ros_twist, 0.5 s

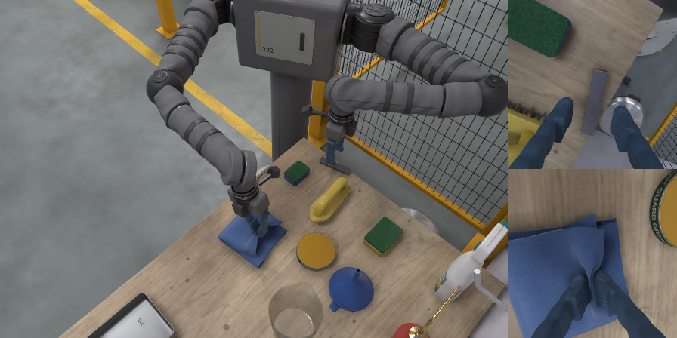R 613 86 49, 8 19 -98, 33 92 21, 4. L 317 222 71, -1 0 -100, -98 17 1, 43. Camera 1100 289 1086, -53 -22 -82, -33 94 -5

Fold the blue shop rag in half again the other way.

right_twist: {linear: {x: -0.004, y: -0.011, z: 0.036}, angular: {x: 0.11, y: -0.02, z: 0.00}}
right_gripper: {position: 0.000}
left_twist: {linear: {x: 0.000, y: 0.000, z: 0.000}, angular: {x: 0.00, y: 0.00, z: 0.00}}
left_gripper: {position: 0.043}
